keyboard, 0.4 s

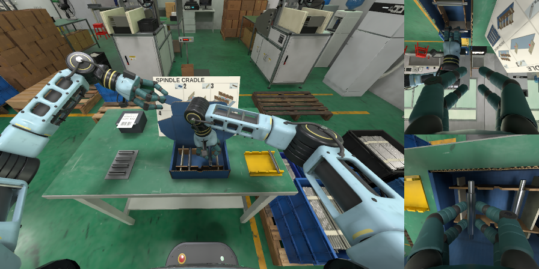R 32 467 329, 21 98 0, -98 21 0, 10, tips 19 -13 130, 19 13 131, -19 12 131, -19 -14 130. L -142 260 405, 88 47 1, -2 1 100, 19, tips 19 20 131, 19 -16 131, -19 -15 131, -19 19 131. Base. Head 0 47. Camera 550, 0 73 68, 100 0 0

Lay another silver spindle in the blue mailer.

R> d1 f30 w2 q1 x10 L> x1
